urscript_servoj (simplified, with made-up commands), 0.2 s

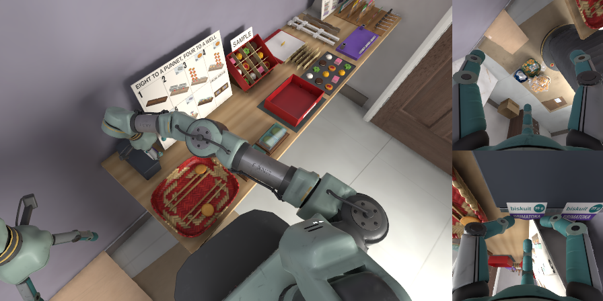R joints 92 -13 -128 29 -106 102 -151, 643 -55 77, 6 -37 -93, 93 -31 18, 49, tips 0 -33 146, 28 16 146, -28 16 146. L joints 121 61 -96 120 -111 126 -74, 378 304 294, 0 0 -100, 0 -100 0, 142, tips 0 82 147, 71 -41 147, -71 -41 147. Torso joints 299. Base. Camera 109 100 873, 38 -37 -85, -63 -77 5
right: servoj([1.5995, -0.2253, -2.2254, 0.5106, -1.8582, 1.7790, -2.6421])
right: rq_move(167)
right: set_thumb([0.000, -0.033, 0.146])
right: set_index([0.028, 0.016, 0.146])
right: set_middle([-0.028, 0.016, 0.146])
left: servoj([2.1062, 1.0701, -1.6680, 2.0951, -1.9383, 2.1997, -1.2949])
left: rq_move(0)
left: set_thumb([0.000, 0.082, 0.147])
left: set_index([0.071, -0.041, 0.147])
left: set_middle([-0.071, -0.041, 0.147])
set_torso([0.299])
set_base([0.000, 0.000, 0.0000])

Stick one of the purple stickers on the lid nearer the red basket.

right: servoj([1.5972, -0.2274, -2.2260, 0.5065, -1.8583, 1.7795, -2.6435])
right: rq_move(172)
right: set_index([0.026, 0.015, 0.145])
right: set_middle([-0.027, 0.015, 0.145])
set_base([0.000, 0.000, 0.0002])
